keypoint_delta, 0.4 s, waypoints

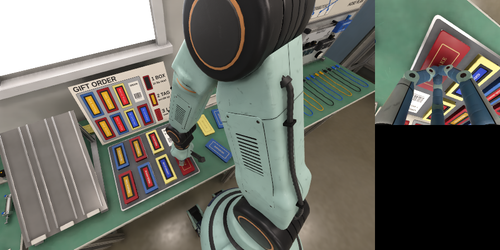R -21 654 260, 0 100 1, -90 0 -43, 0, tips 0 -4 146, 5 4 146, -6 4 146. Base. Head -28 56. Camera 1516, 0 83 56, 100 0 0

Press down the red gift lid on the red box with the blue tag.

R499497499500500500500500500t500504497i493495495m507495495 B499500500 E501500
